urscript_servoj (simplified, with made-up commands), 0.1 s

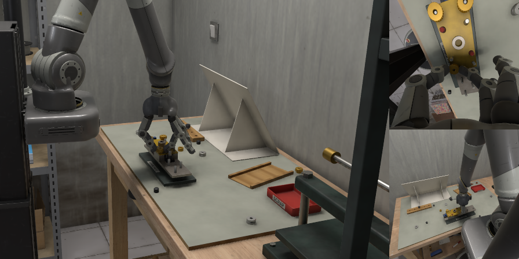R joints -32 20 -16 143 13 22 5, 372 93 103, 0 1 -100, 98 -19 0, 19, tips 0 -23 175, 30 96 176, 0 20 177, -30 103 174. Torso joints 882. Base. Camera 55 -1498 707, 25 91 -32, 97 -25 3
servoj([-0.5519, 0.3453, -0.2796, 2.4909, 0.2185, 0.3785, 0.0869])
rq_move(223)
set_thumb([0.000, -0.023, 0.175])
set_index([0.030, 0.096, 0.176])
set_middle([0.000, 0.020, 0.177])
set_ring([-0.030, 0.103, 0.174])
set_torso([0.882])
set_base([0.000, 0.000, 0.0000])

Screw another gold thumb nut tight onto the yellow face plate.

servoj([-0.5511, 0.3462, -0.2789, 2.4901, 0.2185, 0.3794, 0.0843])
rq_move(219)
set_thumb([0.000, -0.024, 0.175])
set_index([0.030, 0.097, 0.176])
set_middle([0.000, 0.022, 0.178])
set_ring([-0.030, 0.103, 0.173])
set_base([0.000, 0.000, 0.0001])
